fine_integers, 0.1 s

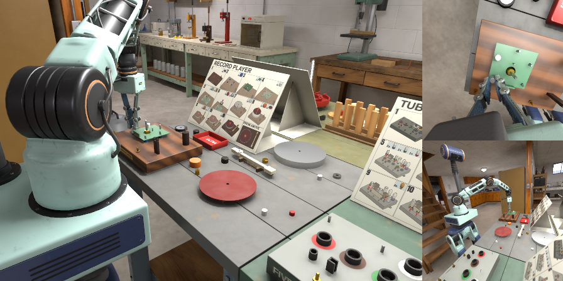R 363 553 85, 0 0 -100, 50 -86 0, 13. Base. Camera -65 -474 487, 56 73 -40, 79 -61 0
36309,55308,8506,-30324,-8177,-48,1268,0,0,0

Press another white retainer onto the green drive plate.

36357,55280,7394,-30337,-8176,-85,6,-4,20,-1
